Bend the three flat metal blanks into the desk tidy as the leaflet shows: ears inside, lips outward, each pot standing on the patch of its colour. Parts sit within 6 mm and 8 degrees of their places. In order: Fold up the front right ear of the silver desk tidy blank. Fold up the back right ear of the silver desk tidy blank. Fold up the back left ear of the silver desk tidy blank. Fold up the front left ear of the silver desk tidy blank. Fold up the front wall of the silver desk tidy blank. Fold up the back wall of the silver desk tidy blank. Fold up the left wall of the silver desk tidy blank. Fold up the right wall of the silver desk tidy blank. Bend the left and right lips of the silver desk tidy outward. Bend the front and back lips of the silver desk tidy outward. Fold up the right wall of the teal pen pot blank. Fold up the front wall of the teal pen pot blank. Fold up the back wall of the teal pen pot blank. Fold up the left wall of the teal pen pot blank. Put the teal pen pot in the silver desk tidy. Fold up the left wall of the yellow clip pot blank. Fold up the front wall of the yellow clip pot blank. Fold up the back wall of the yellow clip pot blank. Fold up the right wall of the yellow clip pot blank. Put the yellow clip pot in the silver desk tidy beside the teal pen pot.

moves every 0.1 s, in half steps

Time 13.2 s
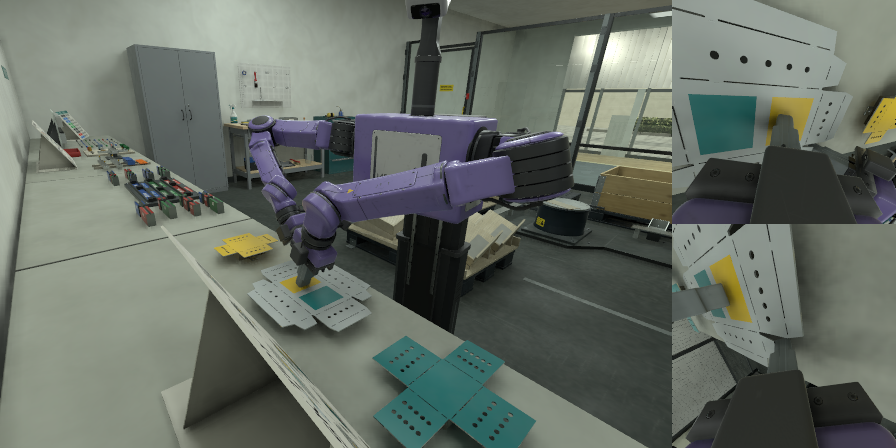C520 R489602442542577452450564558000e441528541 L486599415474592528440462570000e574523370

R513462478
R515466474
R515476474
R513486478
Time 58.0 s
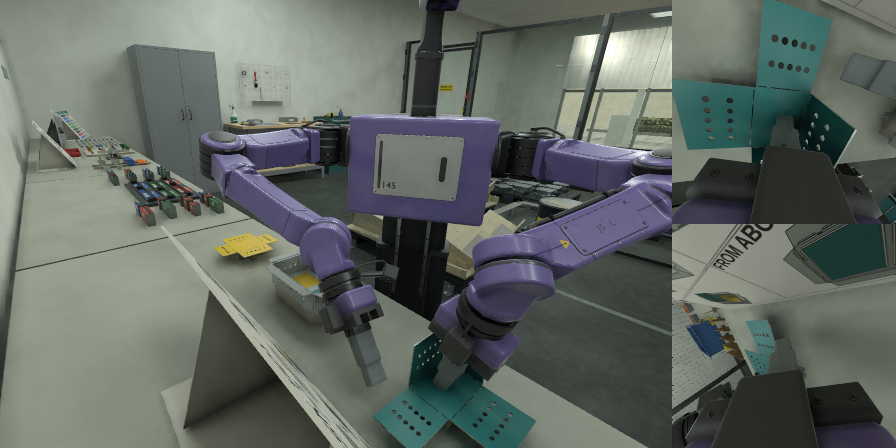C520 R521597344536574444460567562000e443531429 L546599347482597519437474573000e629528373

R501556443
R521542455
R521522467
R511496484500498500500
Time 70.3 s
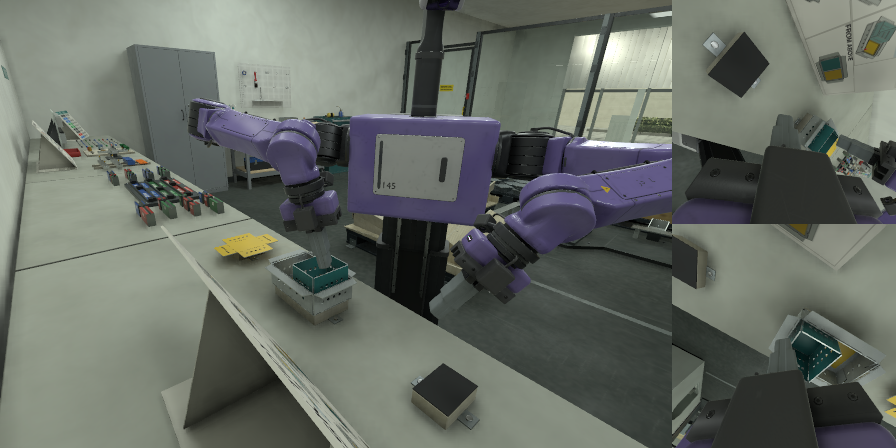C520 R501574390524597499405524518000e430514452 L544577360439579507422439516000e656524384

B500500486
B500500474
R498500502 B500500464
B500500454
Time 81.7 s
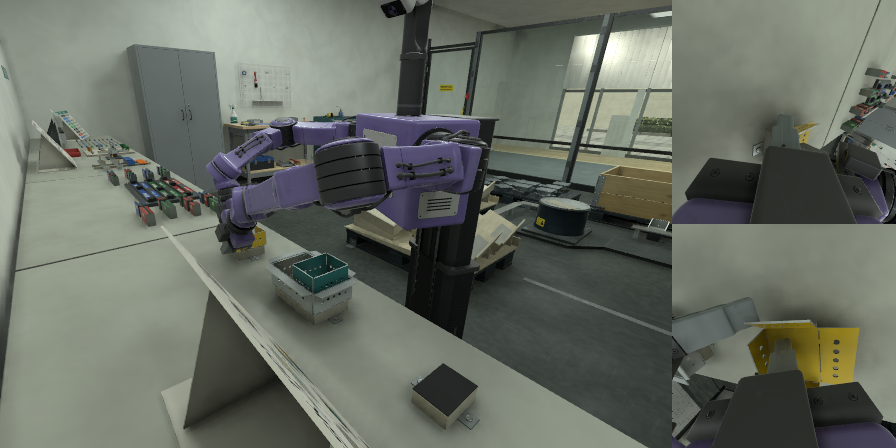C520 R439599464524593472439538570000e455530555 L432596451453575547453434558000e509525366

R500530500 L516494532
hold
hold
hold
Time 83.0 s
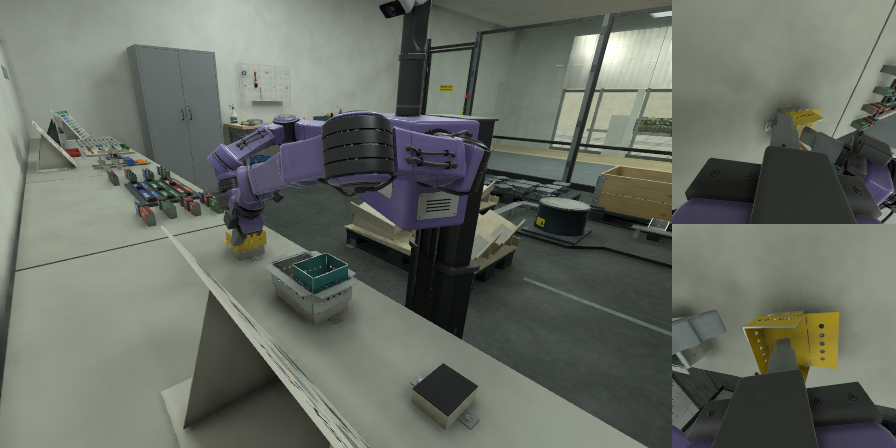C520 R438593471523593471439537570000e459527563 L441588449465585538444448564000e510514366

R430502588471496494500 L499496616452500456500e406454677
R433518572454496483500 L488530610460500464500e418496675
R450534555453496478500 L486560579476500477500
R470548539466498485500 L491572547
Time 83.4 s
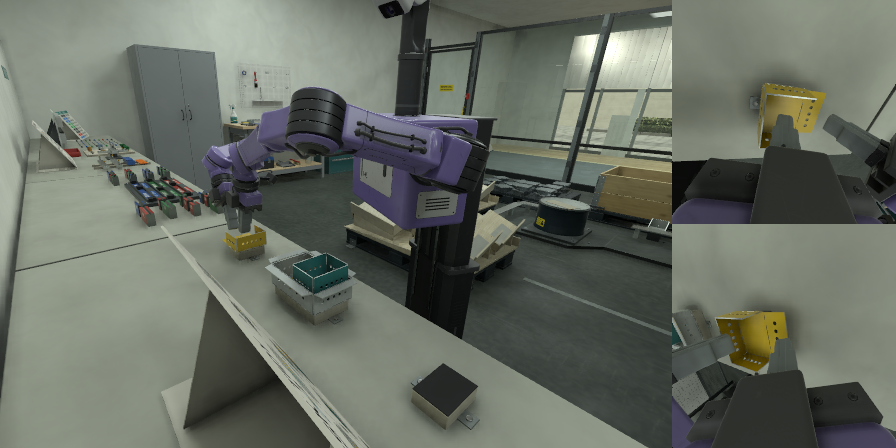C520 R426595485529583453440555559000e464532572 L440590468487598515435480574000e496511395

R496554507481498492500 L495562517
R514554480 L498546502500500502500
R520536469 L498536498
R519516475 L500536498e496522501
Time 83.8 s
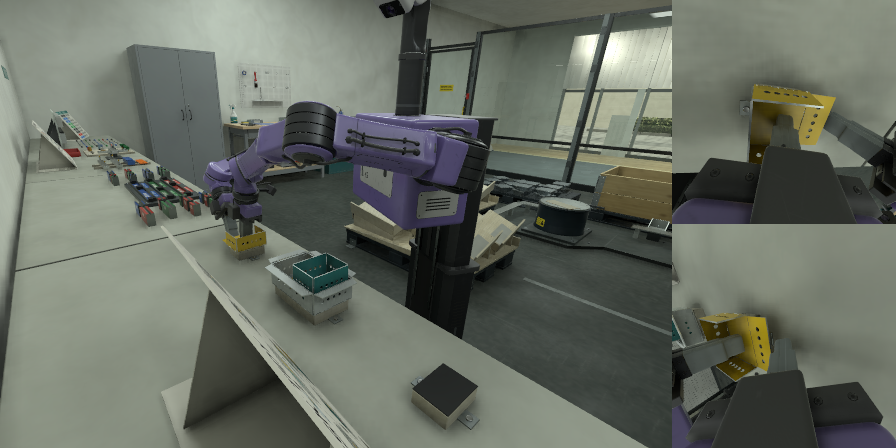C520 R427604484533578446442561553000e464536572 L439599470488598514435481574000e493515400

R511492486 L500528500
R506476491
R506462489
R512450482
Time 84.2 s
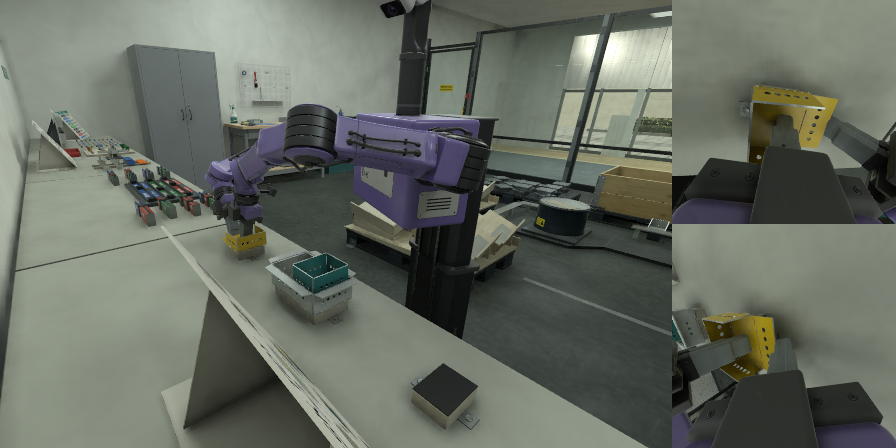C520 R429601482532578447442561554000e464535572 L439599470487598514435481574000e493516399

R520452473
R525460468e502494502
R525474468
R522484470
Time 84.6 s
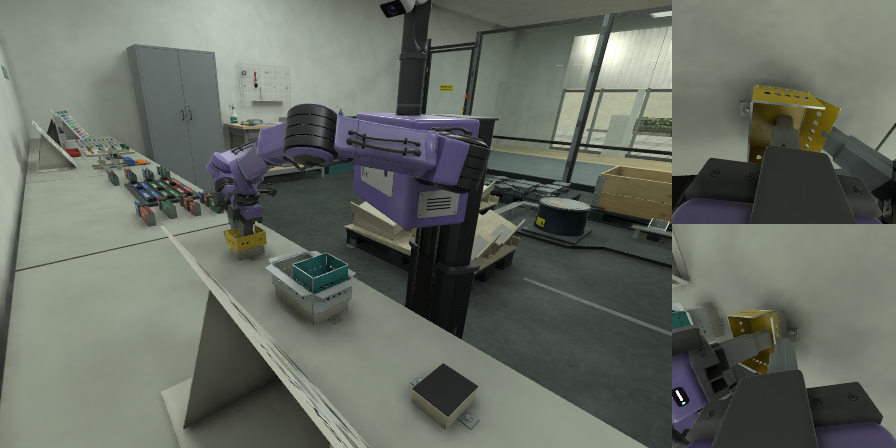C520 R432595479531579447442560555000e465533572 L439599470487598514435481574000e493516400

R519488475
R514490478
hold
R506492489
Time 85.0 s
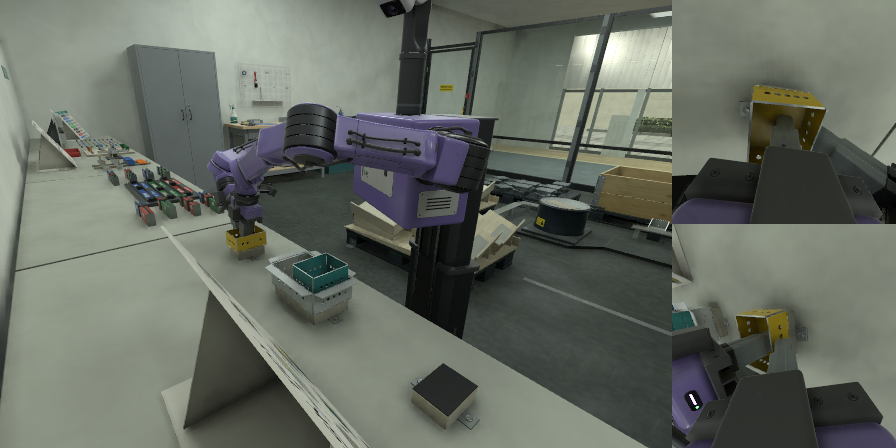C520 R434594476531579447442560555000e464533572 L439599470487598514435481574000e493516400

hold
hold
R493488505
R484484517 L500524500
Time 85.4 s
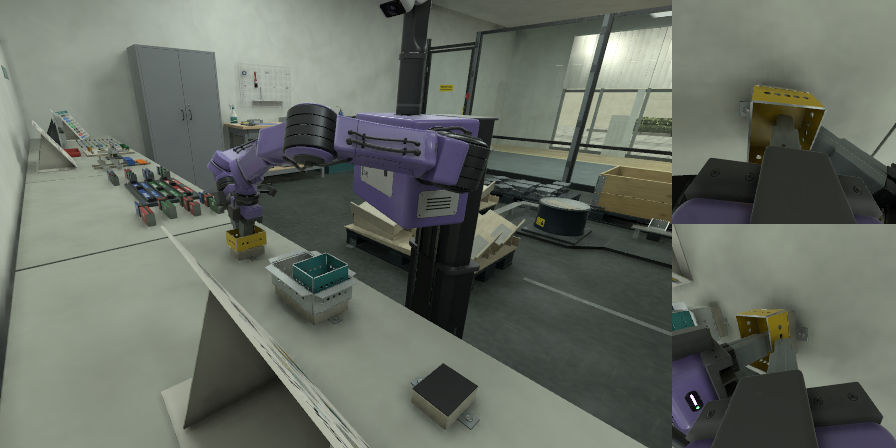C520 R434594476531579447441560555000e464533572 L439599470487598514435481574000e493516400

R486472530 L500506500
R497468538 L500488500498500498500
R508458544 L503486496491500492500
R518452544 L505488493484500487500
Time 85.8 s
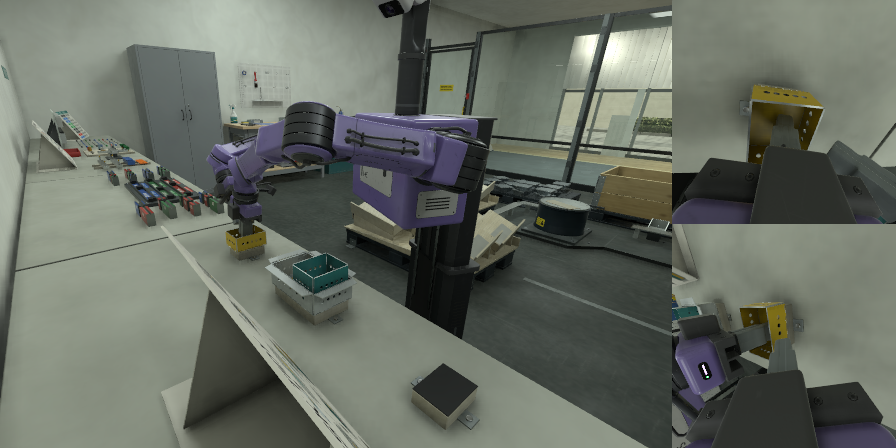C520 R432589481532578446442561554000e467531576 L439599470488598513435482574000e493515400

R518452542 L510494490479502482500
R515460538 L510498492477502481540e493510546
R507476524 L505500495484502487540
L500502498491500492540
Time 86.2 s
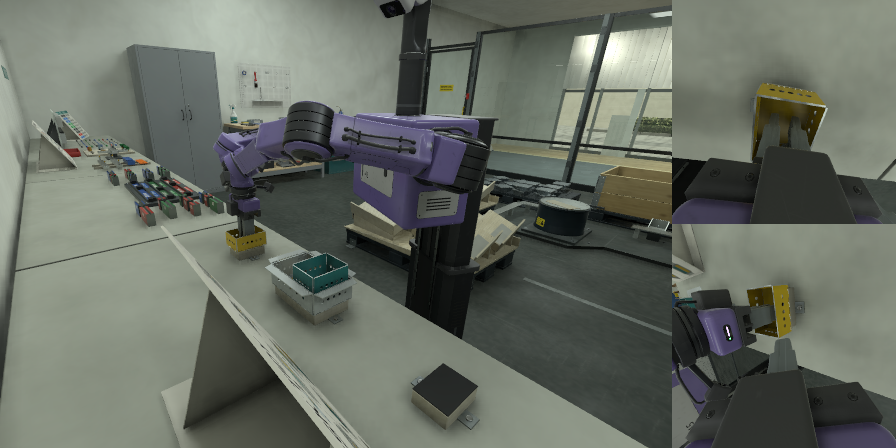C520 R435581489532578446442561554000e472529582 L441597469498600502435498576015e492516407

L498500498498500498511
R502498498
hold
hold
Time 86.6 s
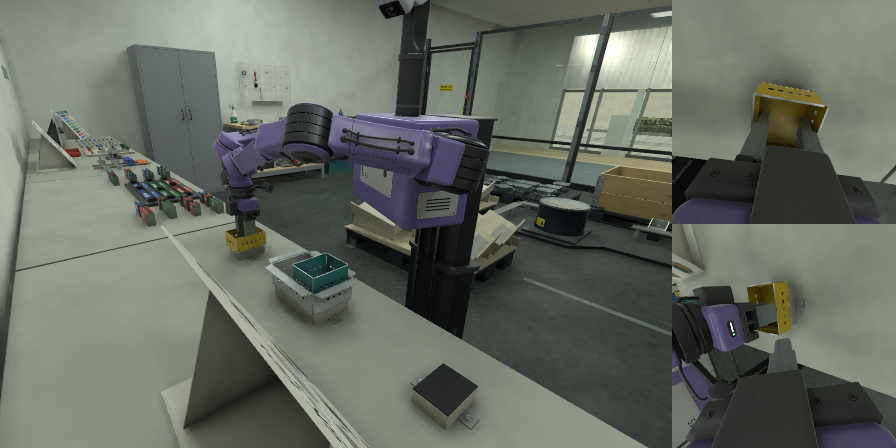C520 R435580489532578446442561554000e472529582 L441598469500600500435500576040e492516408

hold
L500492500
L503480496
L516458481
L534440462
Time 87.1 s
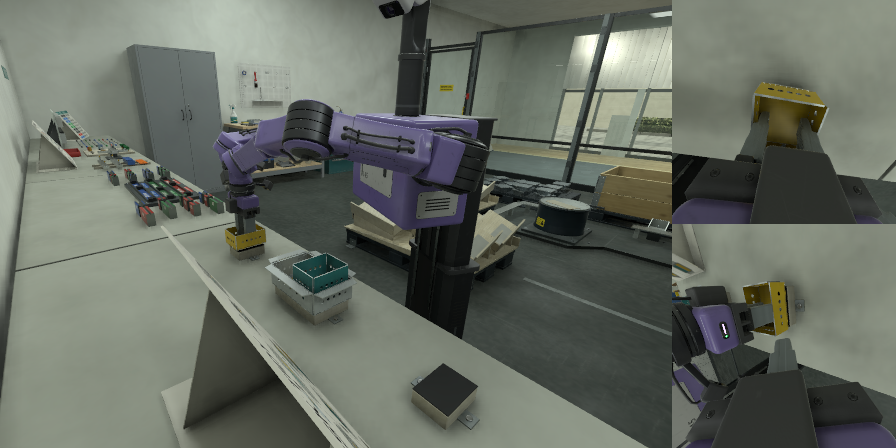C520 R435580489533578446442561554000e472529582 L441595468500600500435500576040e493514407

R500500498 L553434439e530440422
L569440422e541440404
L577452409e551448396
L582462404e559454396
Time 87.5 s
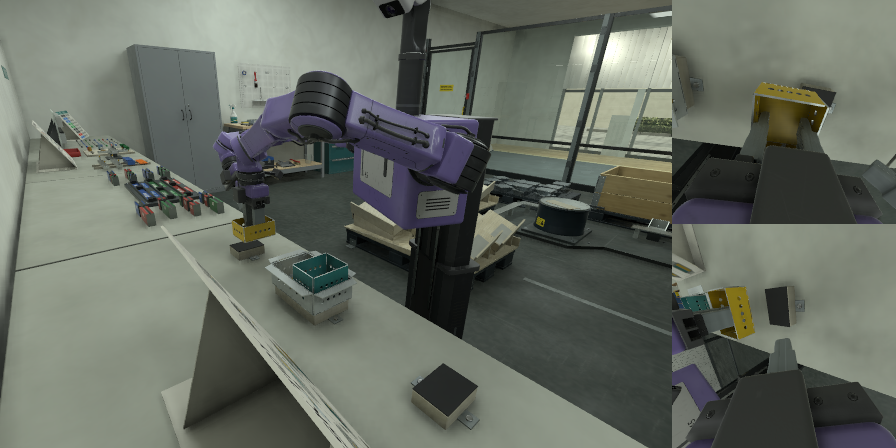C520 R435580489533578446442561553000e472529582 L450585458499600500435500576040e499503391

L585476401e565466397
L587488401e571476400
L587496399e576484403
L587500399e584492407
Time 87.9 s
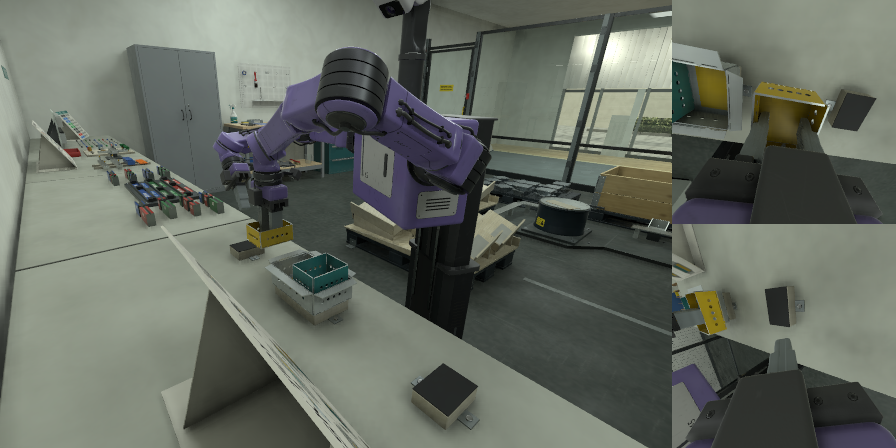C520 R435580489533578446442561553000e472529582 L466581439499600500435499576040e512498374

L587502399e592500408
L585504403e594508415
L569508422e581514432
L550512445e558514454
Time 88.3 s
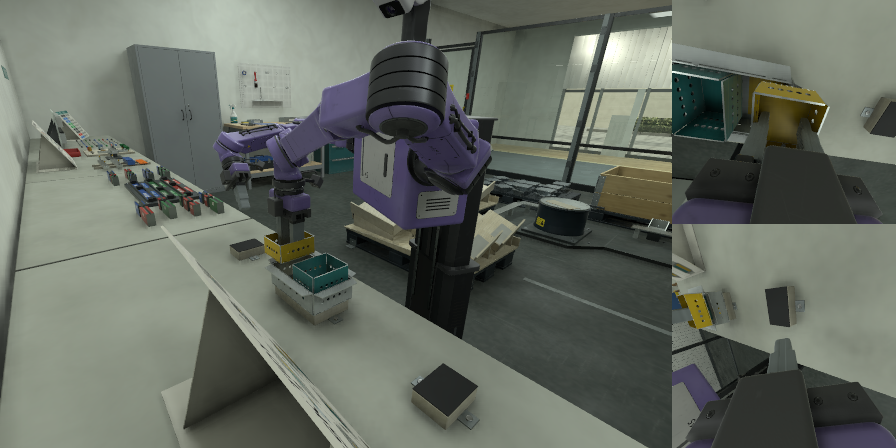C520 R435580489533578446442561554000e472529582 L480582422499600501435499576040e528499358

L528512471e529510477
Le510506492
L503502496
L500502498498500500500
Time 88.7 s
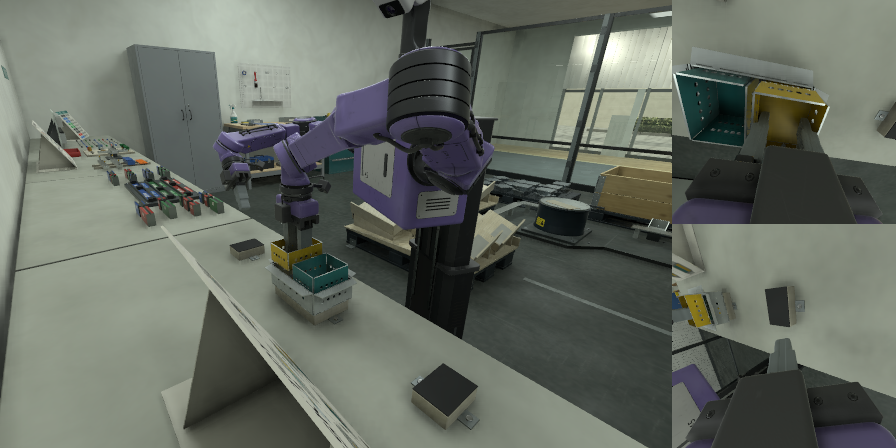C520 R435580489532578446442561554000e472529582 L484583419500600500435500576040e531500355

L500500498
hold
hold
L510498500510500490500
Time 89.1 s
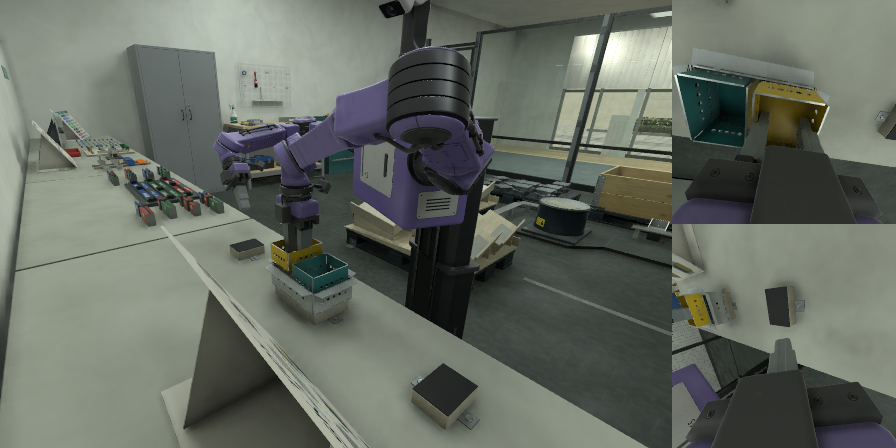C520 R435580489532578446442561554000e472529582 L484583418500600499435500576040e531500355

L516496499518502479500
L517504497518500481500
L507512495
L499516494500500498500
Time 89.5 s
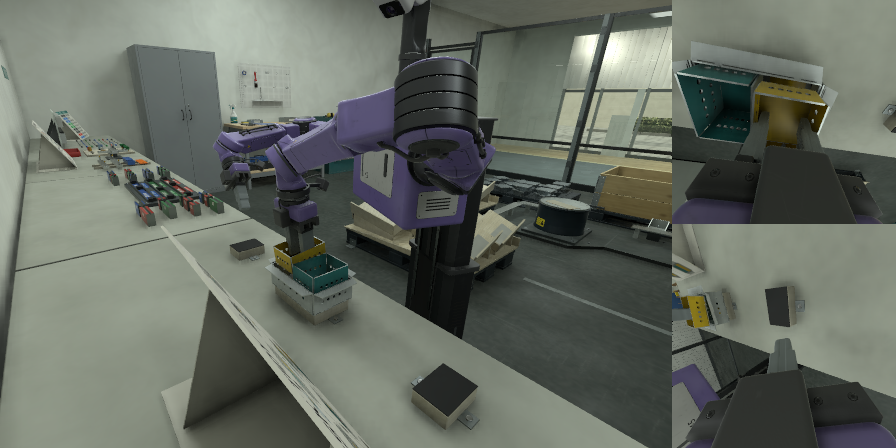C520 R435580489532578446442561554000e472529582 L486584418509599508435500576040e533503353

L493514495496500501500
L493516496492500509500
L496522499489500512500
L502534500489500514500e487506506
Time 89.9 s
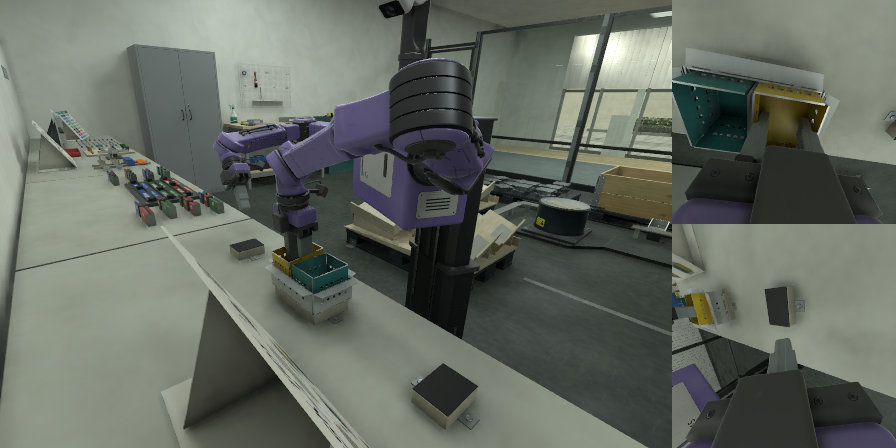C520 R435580489533578446442561554000e472529582 L485587417506600505435500576040e532503354

L502544502489500512500e480512506
L502546502492500509500
L500538502
L500528500
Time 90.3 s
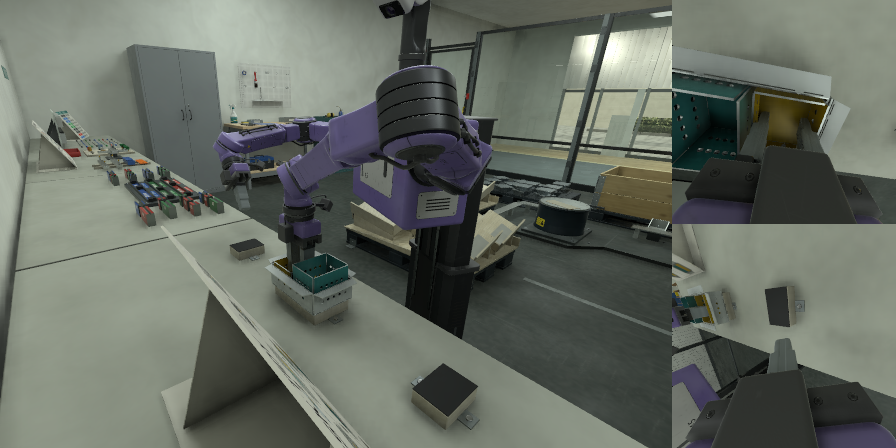C520 R435580489533578446442561554000e472529582 L485595418500600499435501576040e528505355

L502520498
L502514498
hold
hold
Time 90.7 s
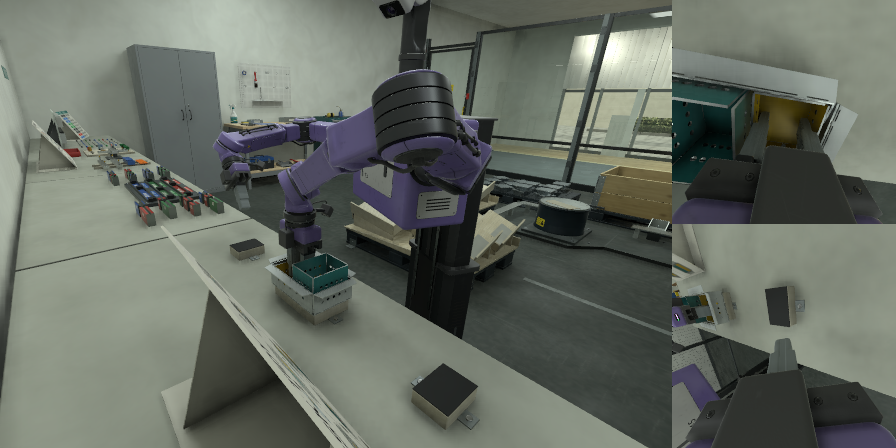C520 R435580489532578446442561554000e472529582 L485597418500600499435500576040e528506355

hold
R500494500 L500502500500500500490
R500486500 L500496500500500500490
R500478500 L500462500500500500490
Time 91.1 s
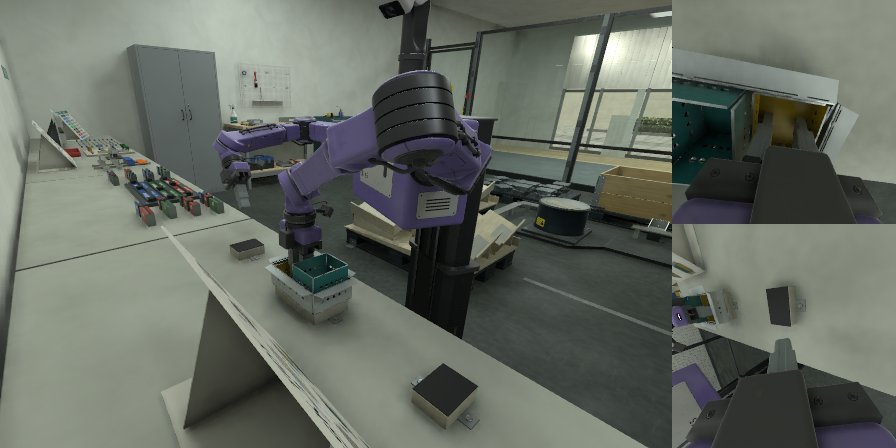C520 R435579489532578446442561554000e472529582 L485597418500600500435500576030e528506355

R500476500500500500540 L500422500500500500489e529466498
R502474500500500500540 L500384502e541454498
R502474500500500500538 L501368504e542450502
R500474500 L498360510e538444512
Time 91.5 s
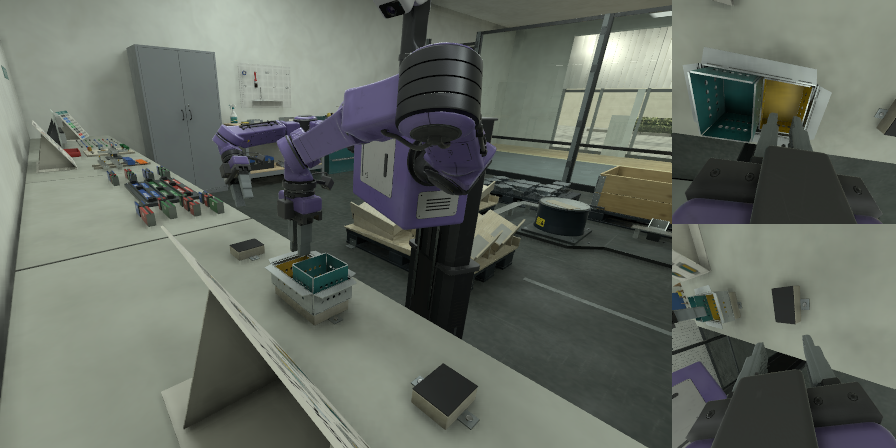C520 R435574489532578446442561554050e473528582 L485578418499600500435500576019e534499354

R500476500 L497362514500500498531e531444518
R500478500 L495374517e524446523
R500480500 L495394517e516454524
R500486500 L498432512e509470518
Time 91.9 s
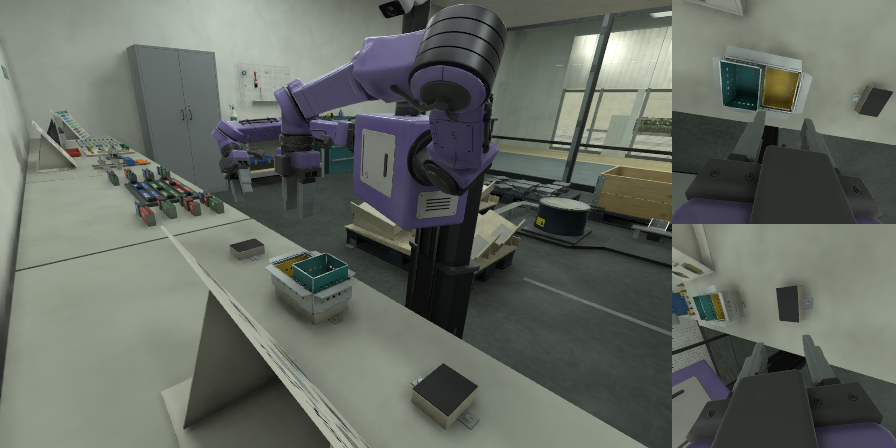C520 R435571489532578446442561554050e473526582 L484557421499600500435500576050e539490358

L499466506e502486509
hold
hold
hold
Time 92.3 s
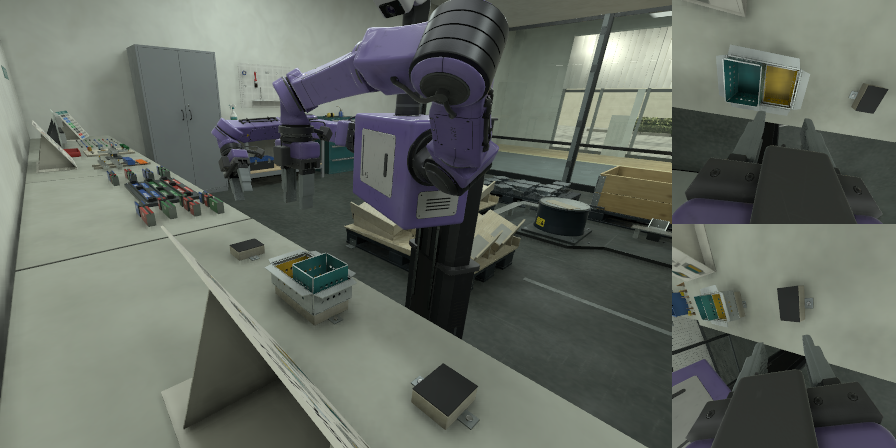C520 R435570489532578446442561554050e473526582 L484554421500600500435500576050e540488359

hold
hold
hold
hold
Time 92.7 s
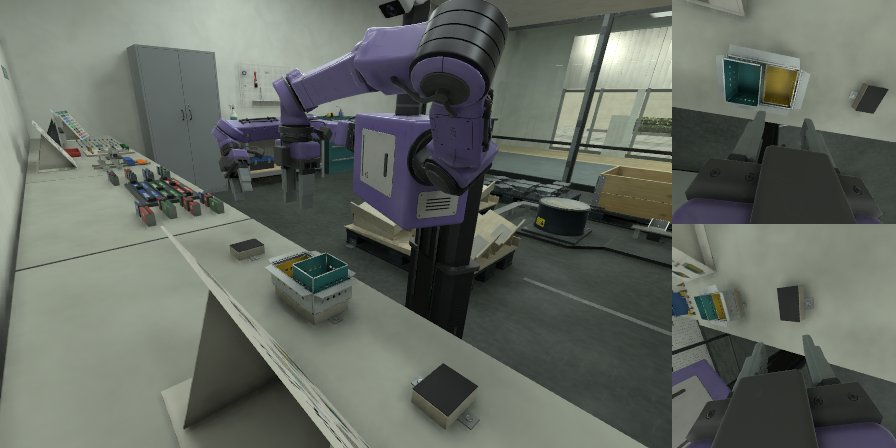C520 R435570489532578446442561554050e473526582 L484554421500600500435500576050e539488359

hold
hold
hold
hold
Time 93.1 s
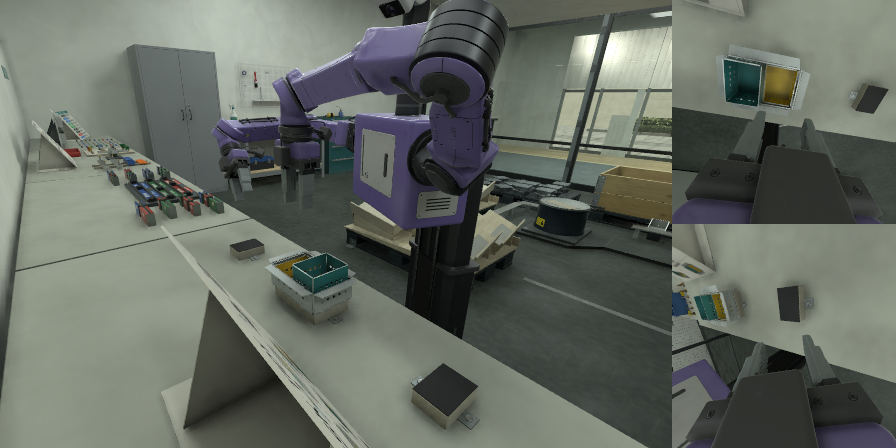C520 R435570489532578446442561554050e473526582 L484554421500600500435500576050e539488359

done
